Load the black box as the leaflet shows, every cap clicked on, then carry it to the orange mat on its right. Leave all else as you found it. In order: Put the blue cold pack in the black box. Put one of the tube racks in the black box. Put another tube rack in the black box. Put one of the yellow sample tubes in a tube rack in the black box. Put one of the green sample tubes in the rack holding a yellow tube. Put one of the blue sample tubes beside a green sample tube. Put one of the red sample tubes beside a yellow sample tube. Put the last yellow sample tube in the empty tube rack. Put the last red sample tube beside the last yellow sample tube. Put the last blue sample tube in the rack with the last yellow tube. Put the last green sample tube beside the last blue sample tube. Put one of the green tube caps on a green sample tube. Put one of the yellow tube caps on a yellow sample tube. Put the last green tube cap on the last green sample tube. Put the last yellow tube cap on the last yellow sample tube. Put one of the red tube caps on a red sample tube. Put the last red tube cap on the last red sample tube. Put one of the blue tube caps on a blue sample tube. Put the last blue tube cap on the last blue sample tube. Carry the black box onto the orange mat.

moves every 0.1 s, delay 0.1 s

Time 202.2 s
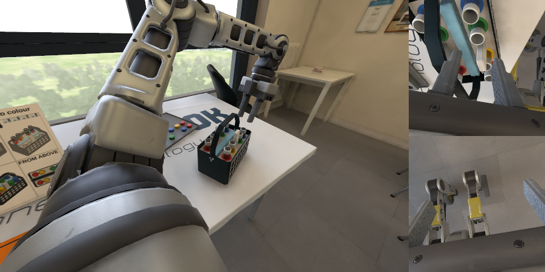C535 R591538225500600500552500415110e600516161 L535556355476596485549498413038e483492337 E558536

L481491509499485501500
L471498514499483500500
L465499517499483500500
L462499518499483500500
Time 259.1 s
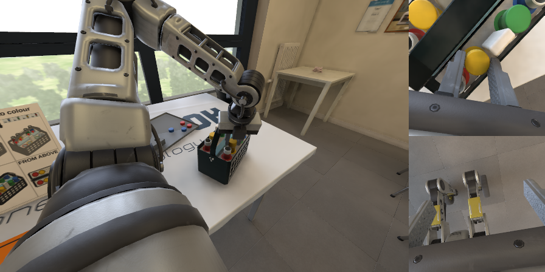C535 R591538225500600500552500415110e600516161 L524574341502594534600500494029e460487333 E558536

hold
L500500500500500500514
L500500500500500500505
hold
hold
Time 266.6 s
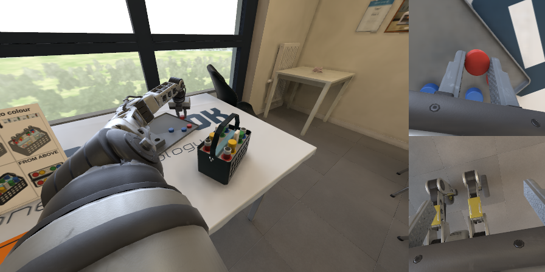C535 R591539225500600500552500415110e600516161 L468595430500595531600500500029e447548344 E558536

L514469475
L518471470e476443491
L519475468
L518477467499499499500
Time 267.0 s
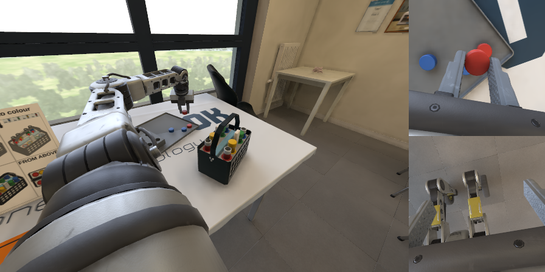C535 R591538225500600500552500415110e600516161 L474582419499595532600501501029e437532341 E558536

L517475463
L517474460499499500500
L516474460499499500500
L514476461
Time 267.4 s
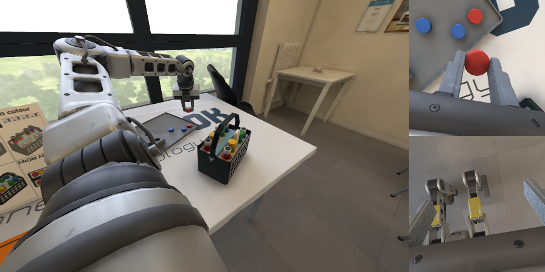C535 R591538225500600500552500415110e600516162 L481572403499595531600500502029e433511335 E558536

L509477459499499499500
L505478457499498500500
L504478454e487481477
L503479452500499500500
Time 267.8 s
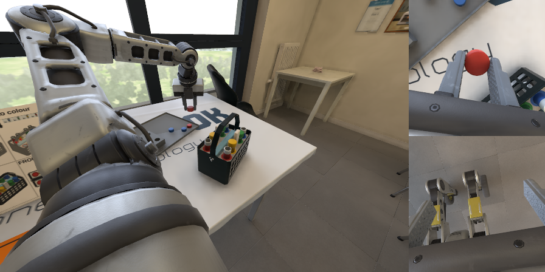C535 R591538225500600500552500415110e600516162 L485562385498595531600500504029e429501327 E558536

L503480452500499499500
L506481454
L509484456499499500500
L513487459
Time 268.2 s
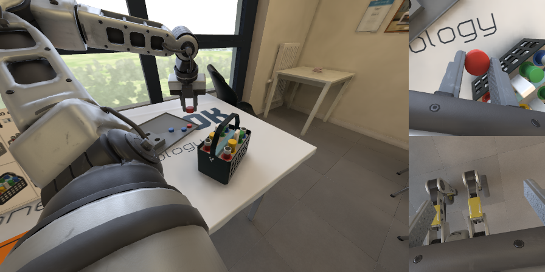C535 R591538225500600500552500415110e600516162 L487554365498595531600500505029e424494317 E558536

L517490462500499500500
L523493466500499499500
L531496469499499499500
L538497470499499499500
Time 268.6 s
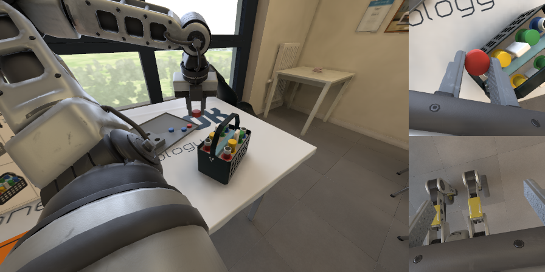C535 R591538225500600500552500415110e600516162 L494550349498595531600500507029e425489314 E558536

L542497470500499499500
L542497471500499499500e540484515
L537498473499499499500e537491516
L530506478499499499500e532499518
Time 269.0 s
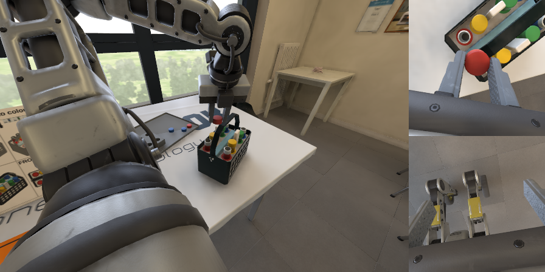C535 R591538225500600500552500415110e600516162 L511550336496595531600501509029e440482319 E558536

L523522485e528507522
L516535493
L507535502
L500527507
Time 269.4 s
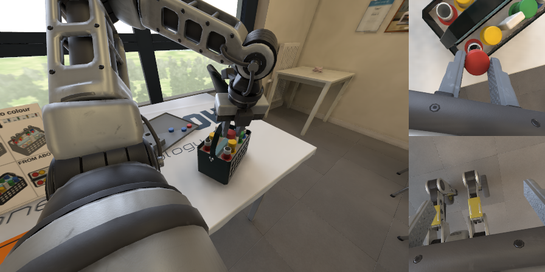C535 R591538225500600500552500415110e600516161 L519558331496595531600501509029e454482326 E558536

L498521505
L499517502
L500511500
L500507500
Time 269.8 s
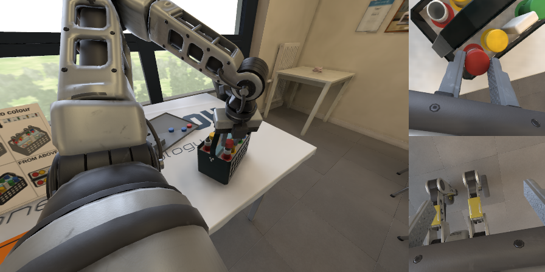C535 R591538225500600500552500415110e600516161 L519568333497595530600500509029e457484329 E558536

hold
hold
hold
L500500501
L500501501
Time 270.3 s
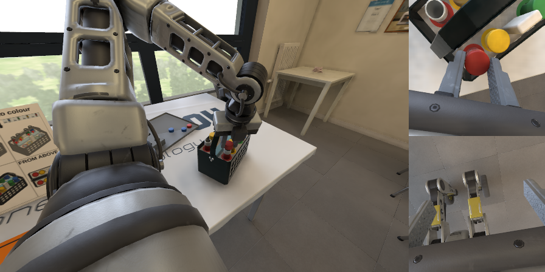C535 R591538225500600500552500415110e600516161 L519570333497595531600500509029e457485330 E558536

L500502500e499504503
L499502500
L499502500
L499503500
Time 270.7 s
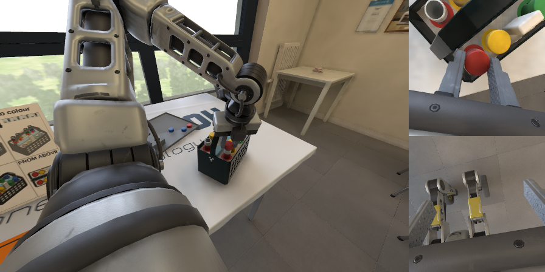C535 R591538225500600500552500415110e600516161 L519570333497595530600500509029e457486331 E558536

L500504500
L500504500500500499500
L500505500
L500505500
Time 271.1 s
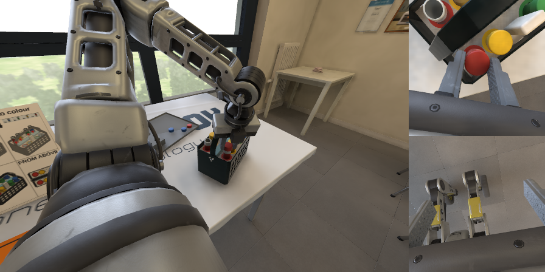C535 R591538225500600500552500415110e600516161 L518572333498595531600499509029e457486331 E558536

L500505500
L500503500
L500502500
hold
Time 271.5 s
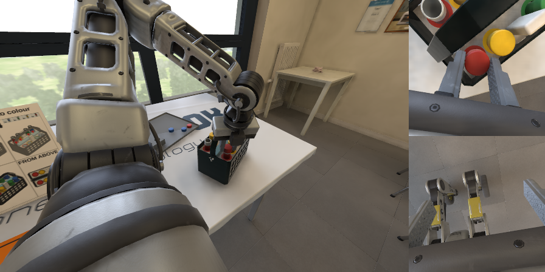C535 R591538225500600500552500415110e600516161 L518573333498595531600499509029e458486332 E558536

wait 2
L500501500
L500502500
L500503500
L500504500
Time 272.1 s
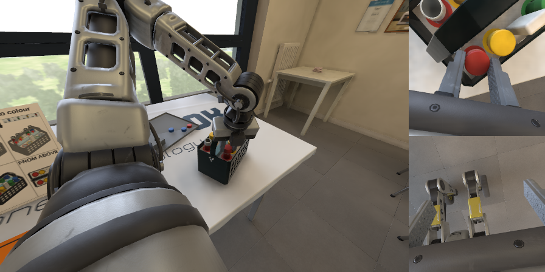C535 R591538225500600500552500415110e600516162 L518574333498595531600499509029e458487332 E558536

L500505500
L500506500500500501500
hold
L499507500
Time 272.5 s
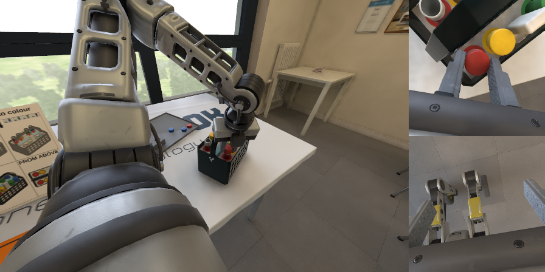C535 R591538225500600500552500415110e600516162 L519574333497595532600500509029e460486332 E558536

hold
hold
L499506501
L499504501
L499502500
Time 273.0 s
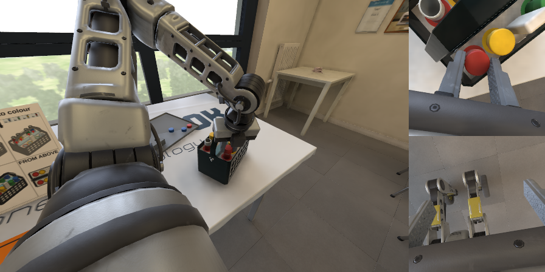C535 R591538225500600500552500415110e600516162 L519574333497595532600500509029e460486332 E558536

L499499500
L500497500
L500495500
L500495500
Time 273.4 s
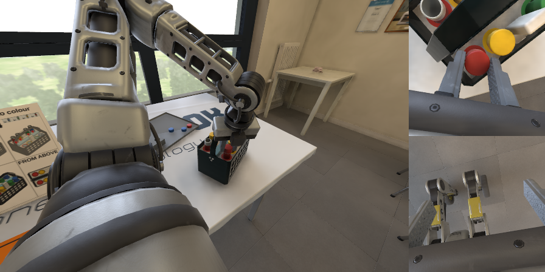C535 R591538225500600500552500415110e600516161 L519573333497595531600500509029e459486332 E558536

L500497500
hold
hold
hold
L500502500
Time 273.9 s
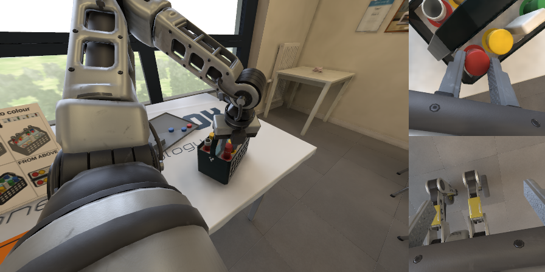C535 R591538225500600500552500415110e600516161 L519572333497595531600500509029e458486331 E558536

L500504500
L500504500
L500503500
L500502500
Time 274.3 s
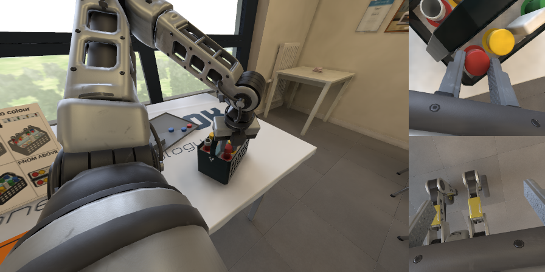C535 R591538225500600500552500415110e600516161 L519574333497595531600500509029e459486332 E558536

hold
hold
hold
L500500500500500500514
L500500500500500500505
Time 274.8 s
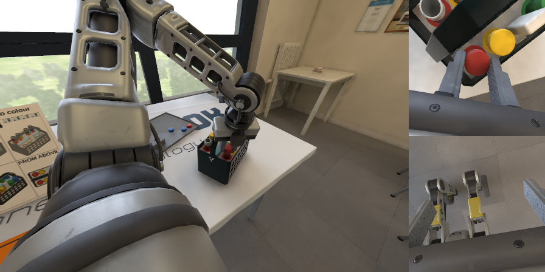C535 R591538225500600500552500415110e600516161 L519574333497595531600500509029e459486332 E558536

hold
hold
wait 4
L500497500
L501493500
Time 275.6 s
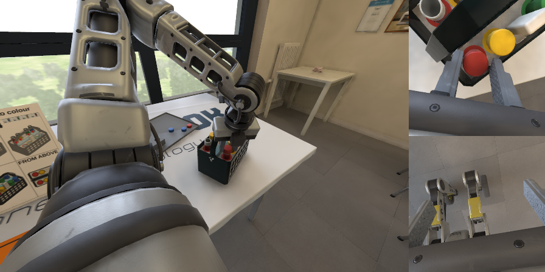C535 R591538225500600500552500415110e600516161 L519574333497595531600500509034e459486332 E558536

L501487498
L501480495
L501471493
L502464493500500500504
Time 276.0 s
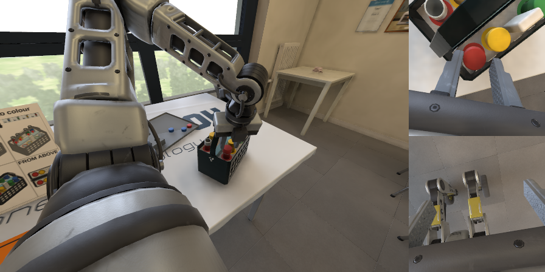C535 R591538225500600500552500415110e600516161 L519569332497595531600500509034e457485330 E558536

L502461495
L500463499500501500500
L496474510500504500500
L491488522500508500500
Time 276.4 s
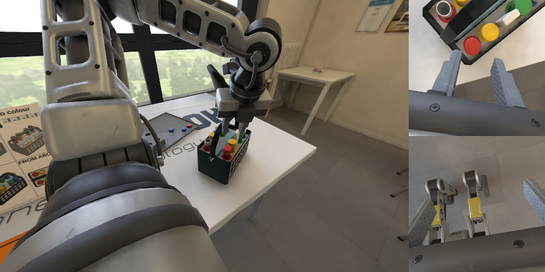C535 R591538225500600500552500415110e600516161 L519553330498595531600500509038e452481325 E558536

L485496536500510500500
L481498546500510500500
L478498549500511501500e471542514
L478499549501511501500
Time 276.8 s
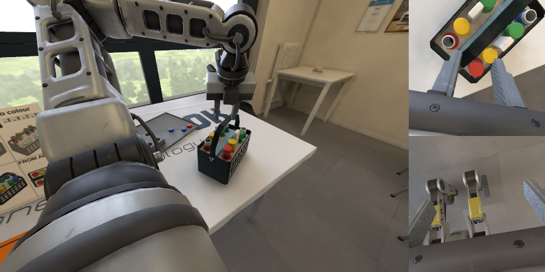C535 R591538225500600500552500415110e600516161 L514549344502595530600499495038e441492329 E558536

L478501546501510500500
L479504543501510500500
L480510540501510501500e486522500
L481515539501510501500
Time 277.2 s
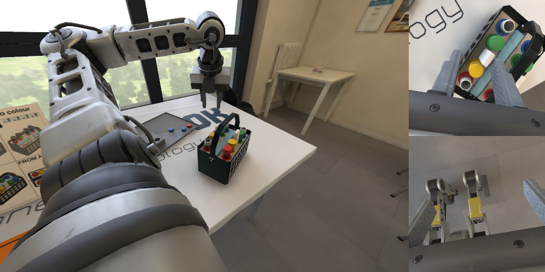C535 R591538225500600500552500415110e600516161 L505549363507595530598499480038e431509333 E558536

L483519538501510500500
L484523538501509500500
L484526538501509501500
L484528537500510500500
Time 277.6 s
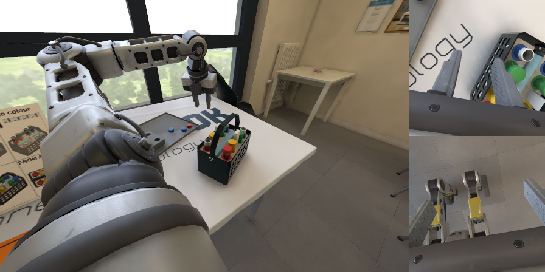C535 R591538225500600500552500415110e600516161 L498558379511595528594499465038e427514332 E558536

L485527536500510500500
L485525535501510500500
L484525535501509500500
L482525536501508500500
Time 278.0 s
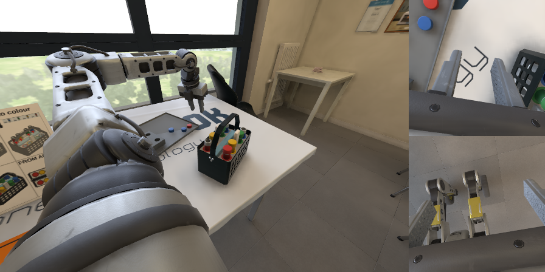C535 R591538225500600500552500415110e600516161 L491569395515595526588499452038e428517334 E558536

L482526538501507500500
L483527539501507500500
L483529538500507500500
L484530534500507500500
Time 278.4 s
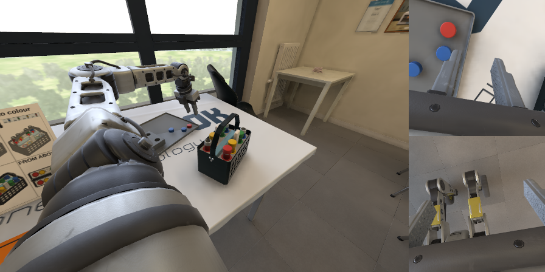C535 R591538225500600500552500415110e600516161 L484580411518595525581499442038e432526338 E558536

L488530525501507500500
L492527517501507500500
L496525509
L499523504
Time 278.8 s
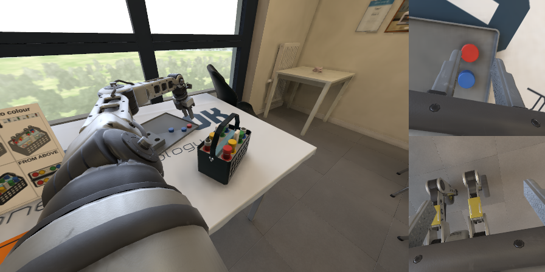C535 R591538225500600500552500415110e600516161 L479593422521595523575499434038e440538343 E558536

L499518500
L499512500
L499506500
hold
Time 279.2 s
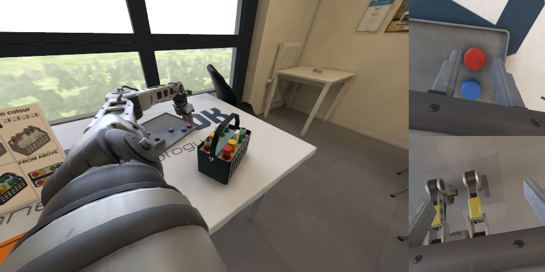C535 R591538225500600500552500415110e600516161 L478600423521595523574500433038e441541343 E558536

hold
hold
L500504500
L500508500500500501500
L500512500
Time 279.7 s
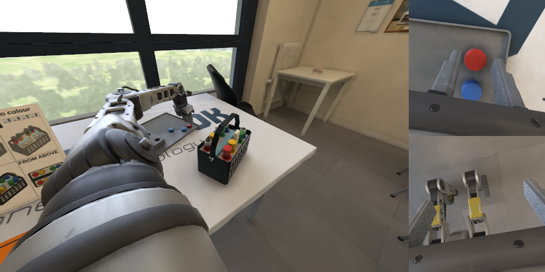C535 R591538225500600500552500415110e600516161 L478601423521595523574500433038e441541343 E558536

L499513500
L499510500
L500506500
L500503500
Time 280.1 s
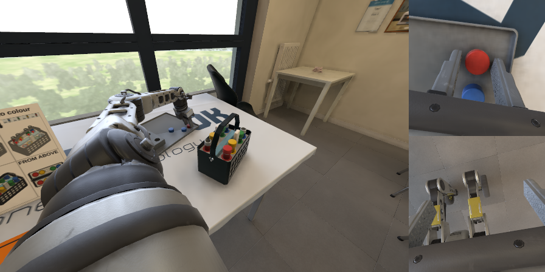C535 R591538225500600500552500415110e600516161 L478606423520595523574500433038e442543343 E558536

hold
hold
hold
L500500500500500500462
hold
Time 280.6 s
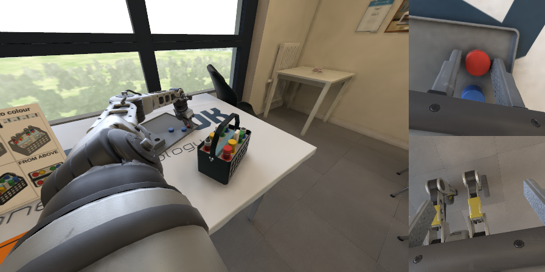C535 R591538225500600500552500415110e600516161 L478607423520595523574500433038e442543343 E558536

hold
hold
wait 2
L500494500
L500487500
